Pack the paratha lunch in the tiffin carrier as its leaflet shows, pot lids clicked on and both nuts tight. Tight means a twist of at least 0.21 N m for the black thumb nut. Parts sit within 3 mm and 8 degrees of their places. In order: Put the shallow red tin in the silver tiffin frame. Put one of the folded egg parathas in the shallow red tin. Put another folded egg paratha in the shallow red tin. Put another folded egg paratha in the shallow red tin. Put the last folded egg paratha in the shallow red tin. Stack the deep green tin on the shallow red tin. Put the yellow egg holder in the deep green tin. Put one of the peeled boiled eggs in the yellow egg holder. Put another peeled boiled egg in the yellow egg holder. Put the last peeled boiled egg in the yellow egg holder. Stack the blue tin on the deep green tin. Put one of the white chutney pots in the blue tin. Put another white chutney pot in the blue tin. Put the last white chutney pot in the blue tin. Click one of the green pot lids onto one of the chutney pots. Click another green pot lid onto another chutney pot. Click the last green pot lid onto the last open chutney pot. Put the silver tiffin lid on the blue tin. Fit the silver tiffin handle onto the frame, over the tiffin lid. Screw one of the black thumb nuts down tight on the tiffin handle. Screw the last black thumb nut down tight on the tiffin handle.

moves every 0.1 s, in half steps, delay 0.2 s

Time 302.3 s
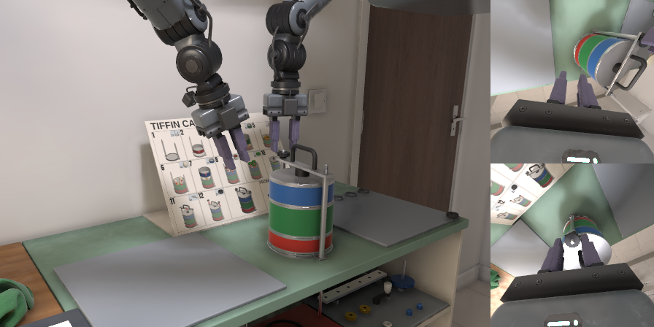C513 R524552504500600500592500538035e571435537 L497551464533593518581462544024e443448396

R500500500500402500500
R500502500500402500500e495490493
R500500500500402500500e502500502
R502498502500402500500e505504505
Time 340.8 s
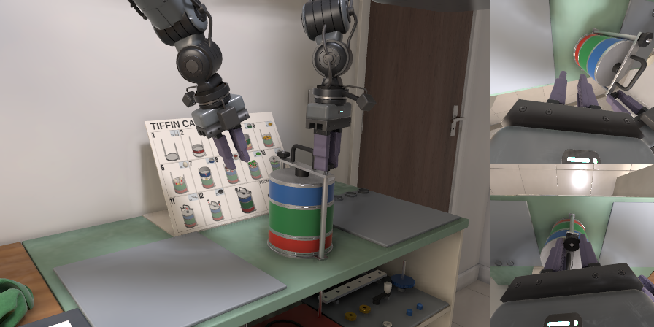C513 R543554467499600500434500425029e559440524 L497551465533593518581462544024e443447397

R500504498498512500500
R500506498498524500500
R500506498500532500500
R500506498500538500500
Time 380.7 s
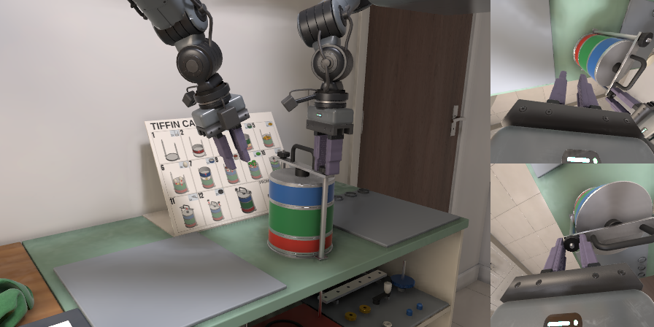C513 R543556468500600501475500597029e567458530 L497551464533593518581462544024e443448396

R498498502500588502500e502504502
R500498502500580500500e496492499
R500498500500568500500e495490497
R498500500500552500500
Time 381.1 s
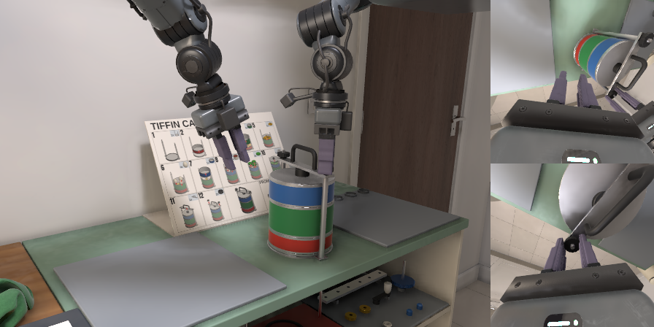C513 R543556468500600500540500592029e566456530 L497551464533593518581462544024e443448396

R500500500500534500500
R500500500500518500500
hold
hold
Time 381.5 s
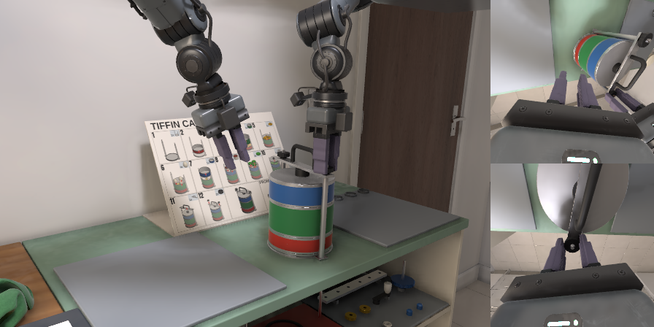C513 R543556468500600500568500573029e567457530 L497551464533593518581462544024e443448397

R500500498500524500500
R500500498500548500500e496494499
R500500498500568500500e494488499
R498500498500586500500e502504502
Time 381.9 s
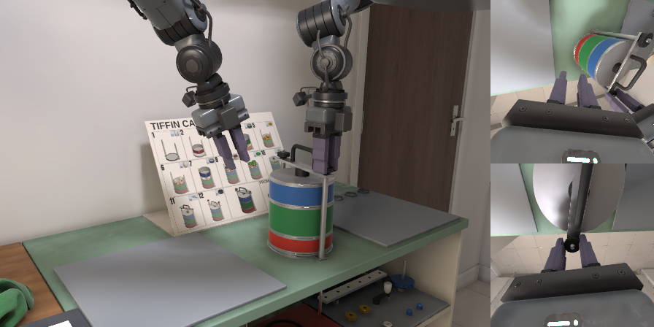C513 R543556468500600500577500563029e567457530 L497551465533593518581462544024e443448397

R500500498498596500500e500498500
R498500498498592500500e498496500
R498498500500558500500
hold
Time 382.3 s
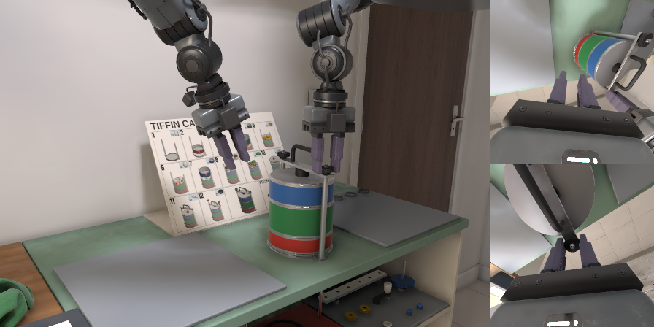C513 R543556468500600500600500504029e566456530 L497551464533593518581462544024e443448396

hold
R498498498500502500500
hold
hold
R498498500500522502500
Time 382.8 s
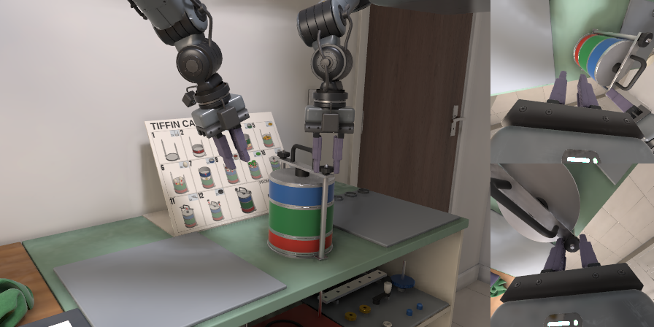C513 R543556468501600500599499487029e566457530 L497551464533593518581462544024e443448396

R498498500500546502500e505504503
R498498500500568500500e498490500
R498500500500584500500e500496500
R498500500500592500500e500496502
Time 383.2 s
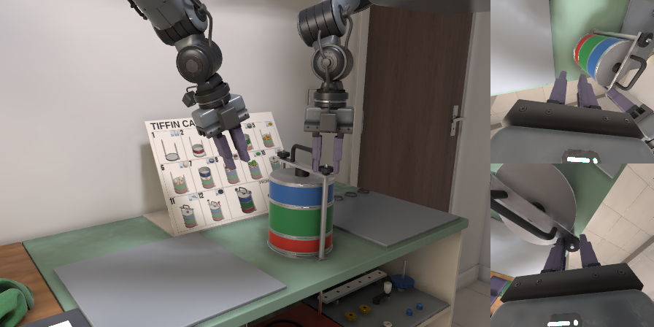C513 R543556468500600500593500464029e566456530 L497551464533593518581462544024e443448397

R498500500500596500500e498496502
R498500500500596502500e505508503
R498500500500598502500e511520504
R500500502500598500500e502502502
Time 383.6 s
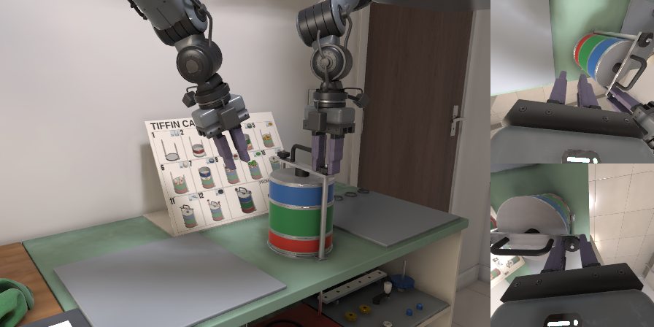C513 R543556467500600500549500413029e567457530 L497551464533593518581462544024e443448397

R502500502500590500500e498494500
R500500502500556500500
hold
hold
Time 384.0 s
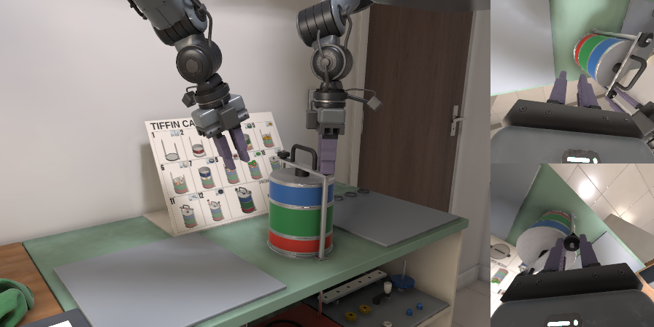C513 R543556467499600500484500401029e567458530 L497551464533593518581462544024e443448397

hold
R502500500500500500515
R502500500500500500507
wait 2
R500500500
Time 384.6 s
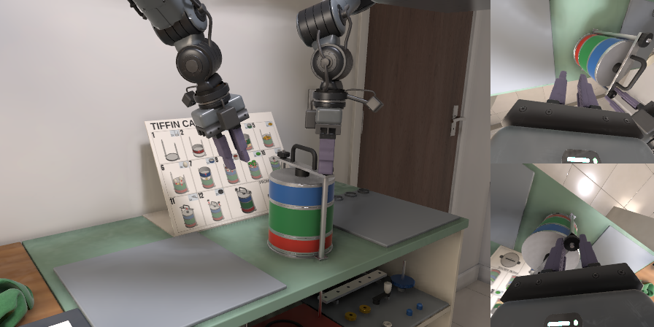C513 R543556467499600500480499402032e567458530 L497551464533593518581462544024e443448397

hold
hold
hold
R500496500500498500500
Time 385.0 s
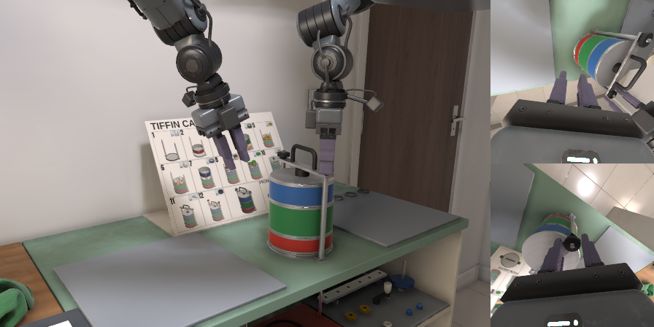C513 R543556467499600500480499402036e567458530 L497551464533593518581462544024e443448397

R500490500500494500500
R500486500500486500500
R500486498500474500500
R500490498500458500500
R498494500500444500500
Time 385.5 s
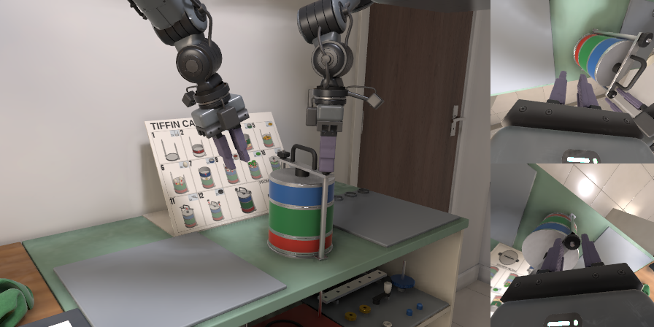C513 R543554467499600500488499401036e567456531 L497551464533593518581462544024e443448397

R500498500500428500500e489476496
R500500500500416500500e487472492
R500500502500410500500e489472492
R500500500500408500500
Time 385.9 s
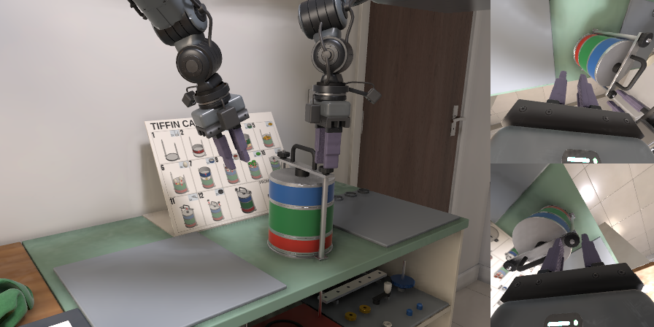C513 R543553467499600499536500407036e565451530 L497551464533593518581462544024e443448396

R500502500500408500500
R500500500500408500500
R502500500500406500500e486468488
R502500500500408500500
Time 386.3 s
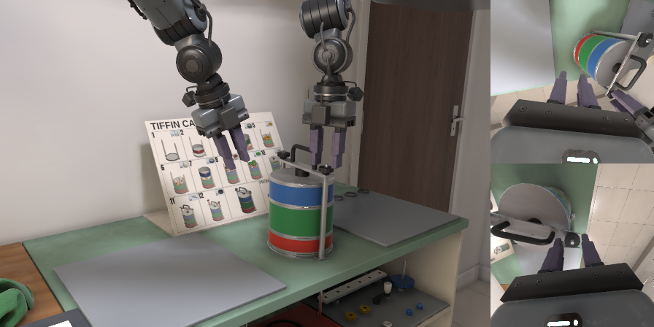C513 R543553467500600499588500453036e562445528 L497551464533593518581462544024e443448397

R500498500502408500500e493484491 Le500502498
R498498500500406500500e500500498 Le500498500
R498502500500408500500
R500502500500408500500e500500502
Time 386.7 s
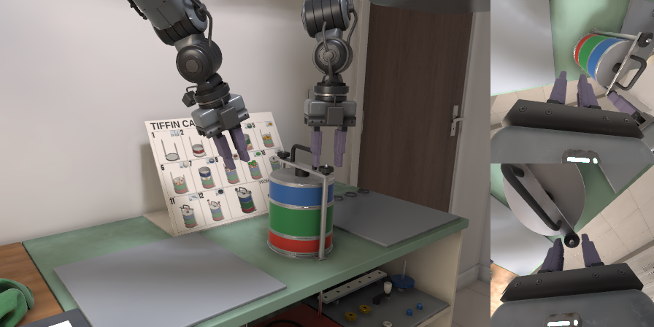C513 R543552467500600500597500523036e561442526 L497551464533593518581462544024e443448396

R500500500500412500500e503504504
R500500502500422500500
R500504500500436500500e497496496 Le500500502
R500510500500452500500e502514502
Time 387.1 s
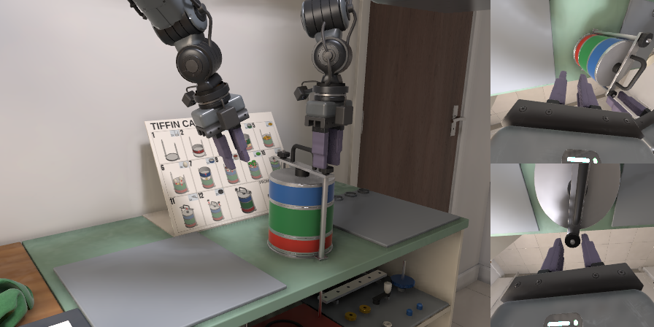C513 R543553467501600500561499579036e560441526 L497551464533593518581462544024e443448396

R500514500500468500500e505524503
R500514500500482500500e502518502
R500510498500492500500
hold
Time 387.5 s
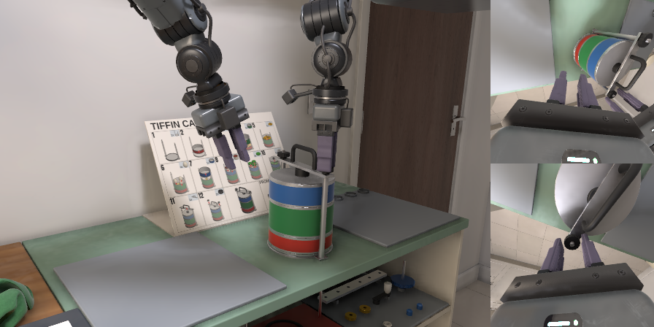C513 R543555468501600500532499595036e561444526 L497551464533593518581462544024e443448396

hold
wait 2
R500500502500500500464
hold
hold
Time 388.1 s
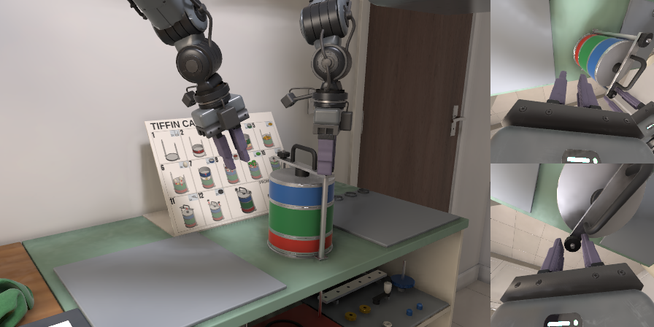C513 R543556467501600501530499595036e560444526 L497551464533593518581462544024e443448396

hold
hold
hold
hold
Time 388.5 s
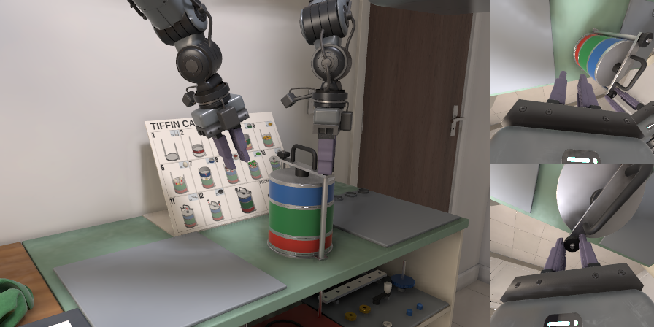C513 R543556468501600501530499595028e560444526 L497551464533593518581462544024e443448396

hold
R500500500500506500500
R500500500500538500500
R500500500500574500500
R500500500500596500500
R500500500500598500500
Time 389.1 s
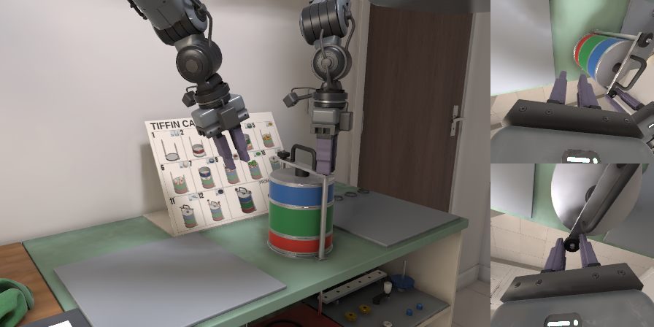C513 R543556468501600500556499583030e562447527 L497551464533593518581462544024e443448396

R500502500500562500500
R500502500500522500500
hold
hold
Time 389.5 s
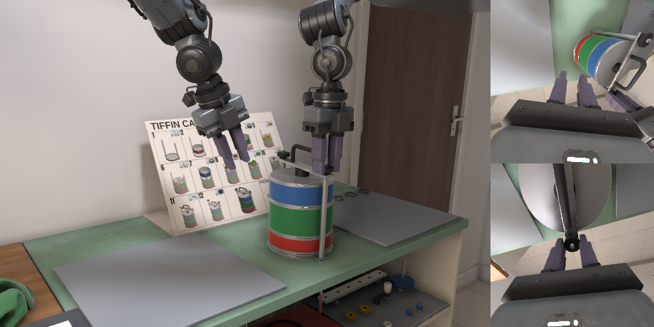C513 R543556468501600500587499549029e564452529 L497551464533593518581462544024e443448396

R500502500500544500500e504508501
R500502500500586500500e511520504
R500502500500602500500e513528508
R500502500500598500500e513528506
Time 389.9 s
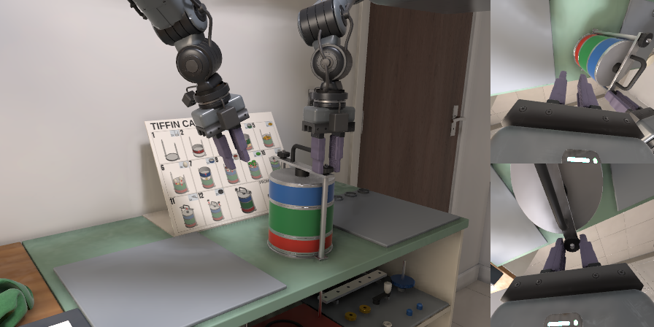C513 R543556468501600500598499519029e565454530 L497551464533593518581462544024e443447397

R500500500500562500500
hold
R500500500500504500500
hold
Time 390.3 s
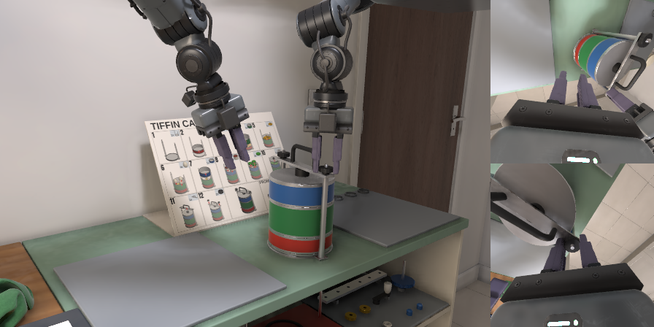C513 R543556468500600499596499473029e567458530 L497551464533593518581462544024e443448397

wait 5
R500500500500500500515 L495496497500500502504
R500498500500500500509 L493490491498500502511
R500492500e494488499 L490488487497500505500
R500482500500500500511e492476499 L488486488497500507519
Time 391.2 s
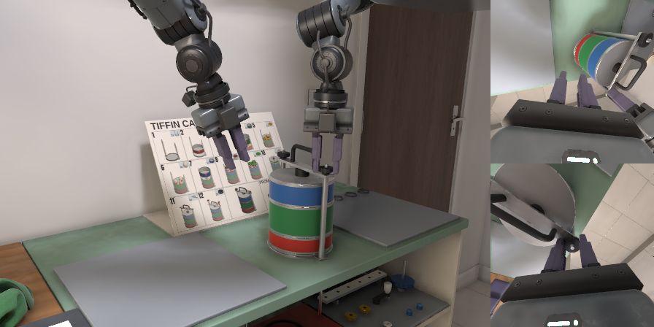C513 R543556468501600499596499472029e567458531 L496550464533593518582463544024e443447395

R498468500e494470501 L486480484497500507500
R498466500500500500506e496470501 L483476480495500507518
R499460496e490458498 L482476476495500507500
R501452492500500500513e485444492 L482474476495500507510
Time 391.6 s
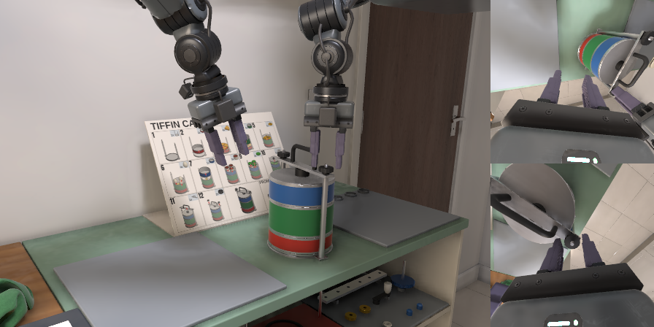C513 R543551468500600499596500472043e566452531 L493546460528595515583468545049e443444392

R505448479e482450485 L482474476495500509500
R508448471500500500511e479452479 L481474481495500509508
R509452466e478456477 L483476478495500507500e501492494
R507456469500500500508e480454475 L483476480497500507506e502490484
